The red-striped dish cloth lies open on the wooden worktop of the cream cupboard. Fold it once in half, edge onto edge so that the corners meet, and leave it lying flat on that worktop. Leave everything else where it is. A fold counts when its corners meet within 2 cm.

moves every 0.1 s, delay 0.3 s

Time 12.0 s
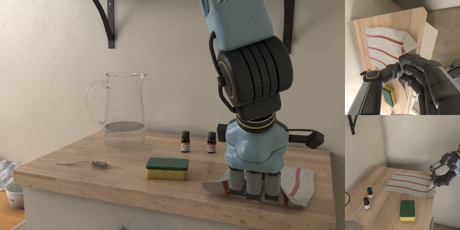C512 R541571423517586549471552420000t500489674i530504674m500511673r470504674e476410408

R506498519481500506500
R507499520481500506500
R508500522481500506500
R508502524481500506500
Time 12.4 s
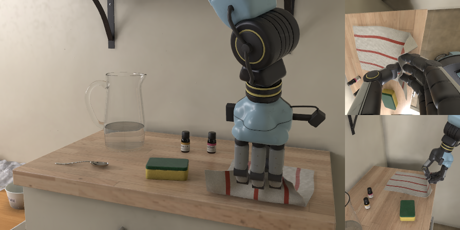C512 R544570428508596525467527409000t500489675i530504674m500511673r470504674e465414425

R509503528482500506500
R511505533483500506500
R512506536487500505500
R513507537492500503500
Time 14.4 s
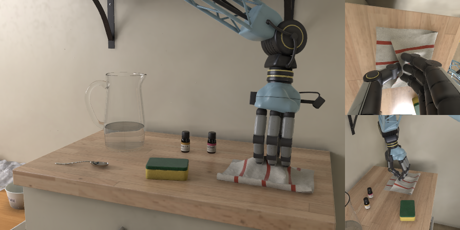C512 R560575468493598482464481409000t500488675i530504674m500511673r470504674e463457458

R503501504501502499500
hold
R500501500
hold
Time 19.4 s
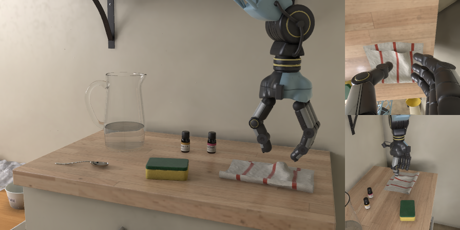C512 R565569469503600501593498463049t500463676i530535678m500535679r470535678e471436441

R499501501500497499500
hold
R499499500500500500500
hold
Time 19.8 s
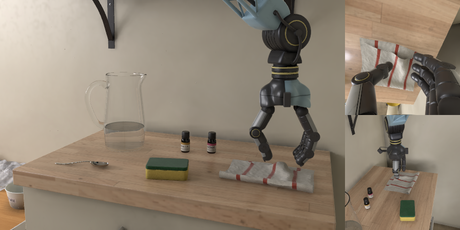C512 R566572470505600499598495483049t500463676i530535678m500535679r470535678e472437441

hold
R500501500
R500503500
R499504500
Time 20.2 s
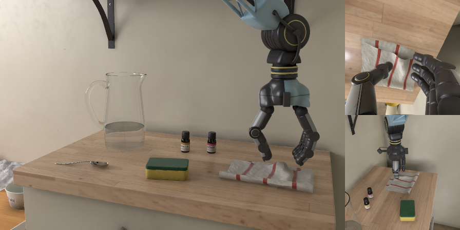C512 R566572470505600499598495483049t500463676i530535678m500535679r470535678e472437441

R499505501501500501500
R499505501
R500506500
R499505501
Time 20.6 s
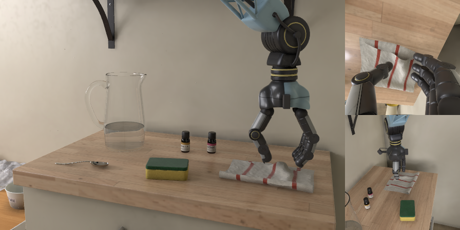C512 R565574471504600499598496483049t500463676i530535678m500535679r470535678e472438441

R499505501
R499504501
R499503500
R500502500
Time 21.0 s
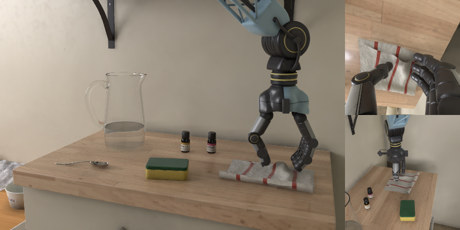C512 R565576471504600500598496483049t500463676i530535678m500535679r470535678e473440442

R500502500
R500502500500500501500
R500502500
R500503500500500500500
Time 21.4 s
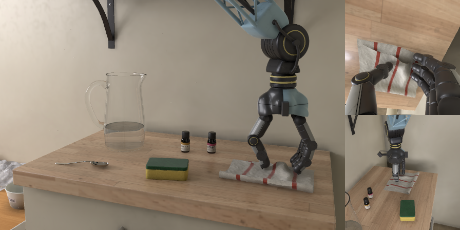C512 R565578471504600500598496483049t500463676i530535678m500535679r470535678e473440442

R499503500
R500500500
Rt500499500
hold
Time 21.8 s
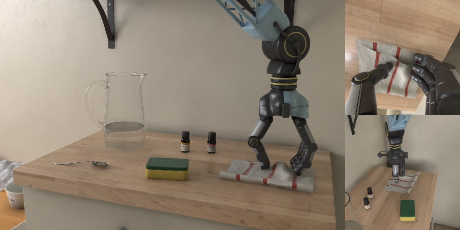C512 R565578471503600500599497483049t500463676i530535678m500535679r470535678e474441442

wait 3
R499499499t500501500i500499500m500498500r500499500
R499498499t500505500i500495500m500495500r500496500
R500498498t500508500i500492500m500491500r500492500
R501499498t500511500i500490500m500489500r500489500
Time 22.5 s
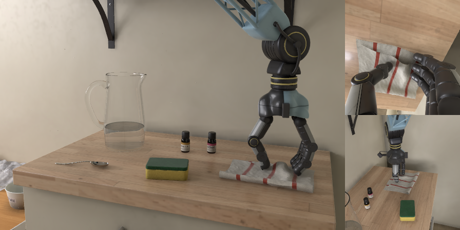C512 R565578471503600500599497483049t500463676i530535678m500535679r470535678e474441442

R501500497t500512500i500489500m500488500r500488500
R501499497t500506500i500495500m500494500r500495500
R500499498t500506500i500494500m500495500r500495500
Rt500504499i500498499m500497499r500498499
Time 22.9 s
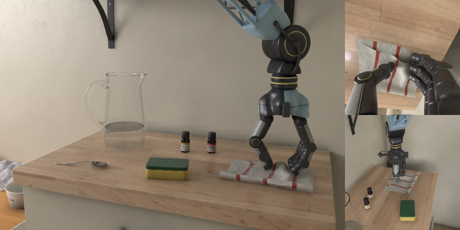C512 R565578470503600499599497483029t500472676i530526678m500524679r470525678e474440441

Rt500509497i500495498m500494498r500494498
Rt500501500i500499500m500499500r500499500
Rt500503499i500498500m500498500r500499500
Rt500505499i500497500m500497500r500498500
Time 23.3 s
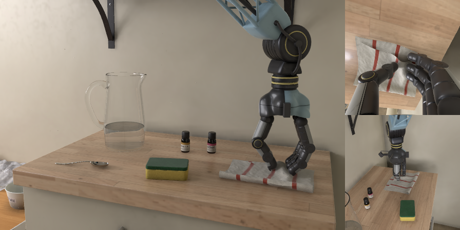C512 R565578470503600500599497483017t500479675i530520677m500519678r470520677e474440441

Rt500506498m500496499r500497499
Rt500504499
Rt500501500m500499500r500499500
Rt500498501
Rt500502500i500498500m500498500r500498500
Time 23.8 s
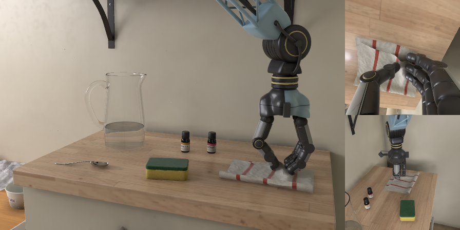C512 R565578470503600500599497483008t500484674i530517677m500515677r470518677e474440441

R500500501t500511496i500494498m500494498r500493498
R500500502t500520491i500489496m500489496r500488496
R500500502t500521489i500488495m500488495r500488495
Rt500516492i500490497m500489496r500490497
R500500500
Rt500513494m500487496
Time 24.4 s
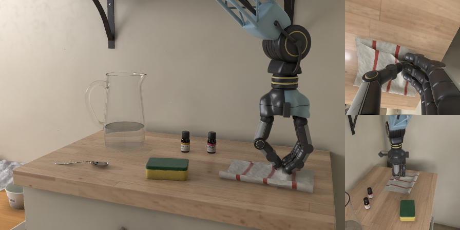C512 R565578470503600500599497483000t500494671i530510675m500511676r470509675e474440441

Rt500513493i500498500m500485495r500498500
Rt500514493i500498500r500498500
Ri500498500
Ri500498500m500483495r500498500
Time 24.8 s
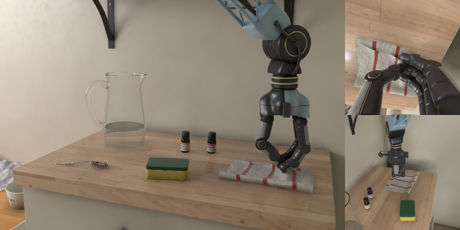C512 R565578470503600500599497483000t500497671i530501673m500513678r470501673e474440441

R500499500t500512493i500499500m500484494r500499500
R500496500t500500498i500509502m500494497r500509502
R500493500t500481504i500521505m500509500r500521505
R498492500t500478504i500524505m500516500r500524505
R498492500t500477505i500522504m500517501r500522504
R498493501t500482502i500515501r500515501
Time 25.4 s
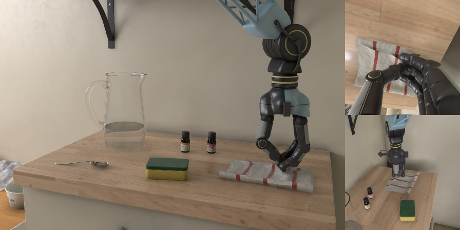C512 R566576470503600500599497483000t500494671i530507675m500514677r470507675e474440441

R498494501t500488501
Ri500504500r500504500
R499499500
hold
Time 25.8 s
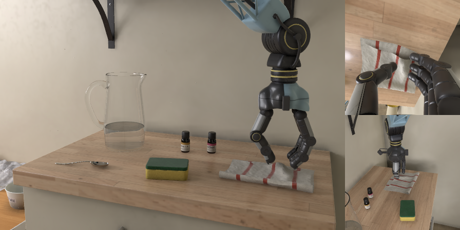C512 R565574471503600500599497483036t500470676i530529678m500530678r470529678e472438441

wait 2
R500505499
R500510499
R500511499
R501508500
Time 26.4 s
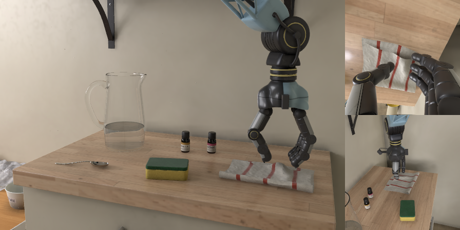C512 R565574471503600500599497483040t500467676i530531678m500531678r470531678e473438441

hold
R500501500
hold
hold
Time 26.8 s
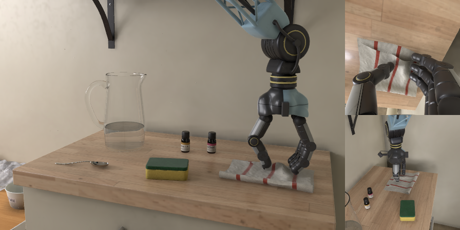C512 R565578470503600499599497483040t500467676i530531678m500531678r470531678e474440441

Rt500501500i500498500m500498500r500498500
Rt500505500i500495500m500494500r500495500
Rt500508500
Rt500504500i500495500m500494500r500495500
Rt500504500i500495500m500494500r500495500
Rt500504500i500495500r500495500
Rt500503500i500499500m500498500r500499500
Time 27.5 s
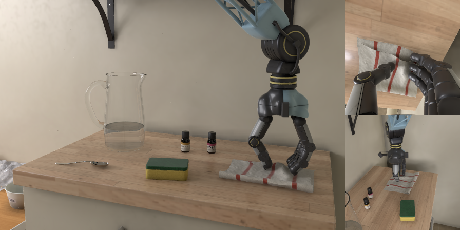C512 R565578470503600500599497483031t500472676i530527678m500526678r470527678e474440441

Rt500511497i500495499m500494498r500495499
Rt500501500i500498500m500499500r500499500
Rt500505498i500496499m500496499r500496499
Rt500497502i500500501m500502501r500500501
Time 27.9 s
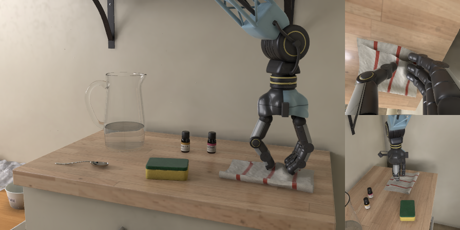C512 R565578470503600500599497483022t500475676i530522678m500521678r470522678e474440441

Rt500498501i500501500
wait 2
Rm500501500
hold
R500501500
hold
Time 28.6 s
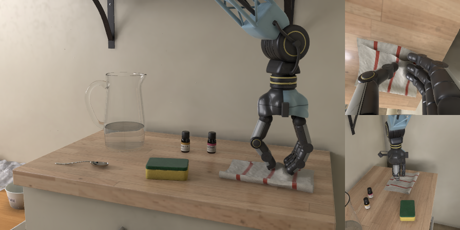C512 R565578470503600500599497483020t500477675i530521678m500521678r470521679e474440441

R500502500
hold
R500501499
R500502499
hold
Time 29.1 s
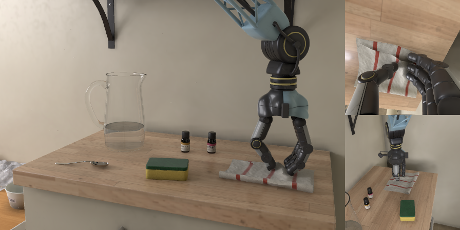C512 R565578470503600500599497483020t500477675i530521678m500521678r470521679e474440442

R500500500t500499501
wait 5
Rt500501500i500499500m500498499r500497499
R499502500t500505500i500496501m500495500r500494500
hold
R500502500t500505500i500495500m500496500r500495500
Rt500505500i500494500m500495500r500494500
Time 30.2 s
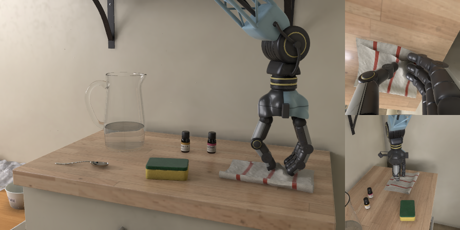C512 R565578470503600500599497483019t500478676i530521678m500520678r470520678e474440441

Rt500505500i500494499m500495500r500494499
Ri500494500m500495500r500494500
Rt500504501i500494500m500495500r500494500
Rt500504500i500495500m500495500r500495500
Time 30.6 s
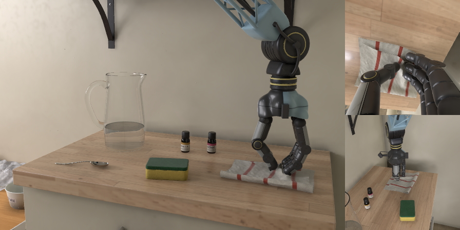C512 R565578470503600500599497483008t500483676i530515678m500515678r470513679e474441441

Rt500504501i500494500m500494500r500494500
Rt500501500i500494500m500493500
Ri500498500m500497499r500499500
Rt500507497i500498498m500494497r500496498
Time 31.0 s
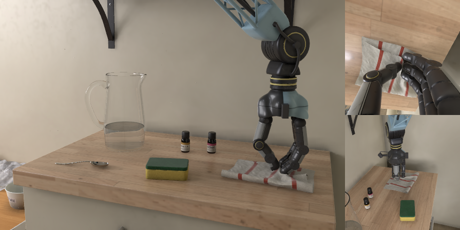C512 R565578470503600500599497483001t500487676i530508678m500511679r470507679e474440441

Rt500512495i500496498m500492496r500494497
Rt500515494i500495498m500490496r500493497
R500500499
R500497500
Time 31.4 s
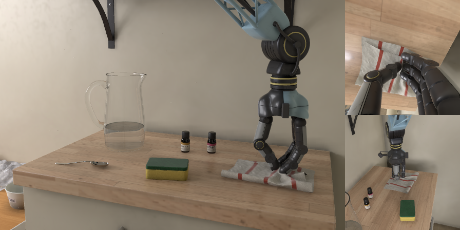C512 R565578470503600500599497483000t500487676i530504677m500510679r470504678e474440441

R501495501
R501493503
R502494505
R502495507
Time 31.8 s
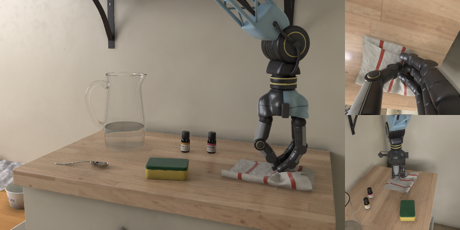C512 R565578470503600500599497483000t500490676i530500676m500513680r470498676e474440441

R503498507
R503500507
R503501506
R502500505
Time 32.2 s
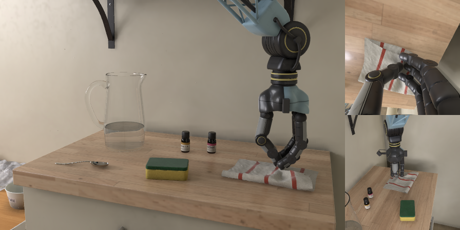C512 R566575473503600500599497483000t500491675i530500676m500513680r470498676e474441442

R501500503
hold
hold
hold
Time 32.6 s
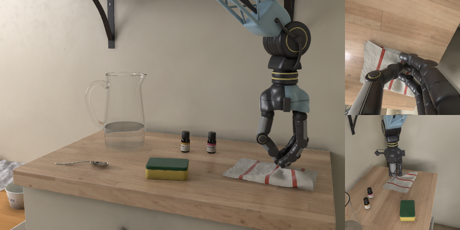C512 R567576475503600499599497483000t500491675i530500676m500513680r470498676e474442443

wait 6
R499500501500498500500
R499502502500495500500
R499503502500492500500
R499503502500490500500
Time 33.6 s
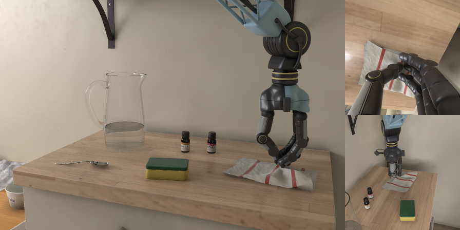C512 R567576475503600500599497484000t500491675i530500676m500513680r470498676e474442443

R500502502500492500500m500486495
R500502501
R500502501
R500502500
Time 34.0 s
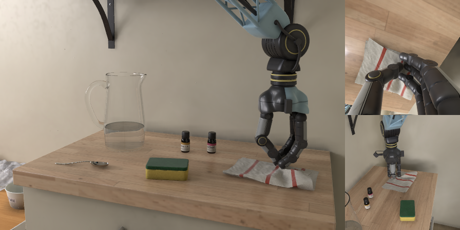C512 R567577476503600500600497496000t500491675i530500676m500513681r470498676e475442442

R500502500
R499502500
R499502500
R500500500
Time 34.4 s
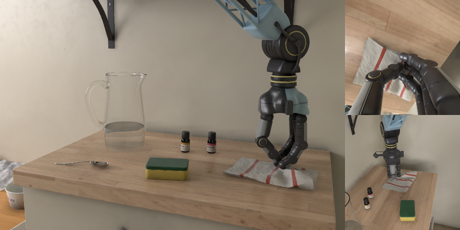C512 R567578477503600500600497497000t500492675i530500676m500514681r470498676e475443442

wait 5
Rt500508496i500501500m500488495r500502500
R500501500t500498499i500510502m500497497r500511502
R500502500t500487500i500518501m500506497r500521502
Rt500483501i500522502m500509498r500522502
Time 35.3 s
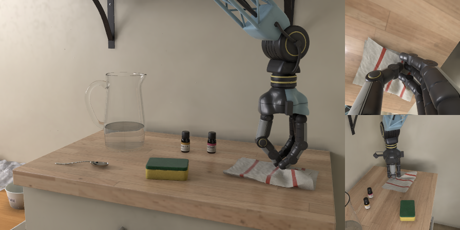C512 R567578477503600500600497497000t500492675i530500676m500514681r470498676e475443442

R499501500t500484501i500516501m500511499r500517501
Rt500489501m500507500r500509501
Rt500492501m500503500
R500501500
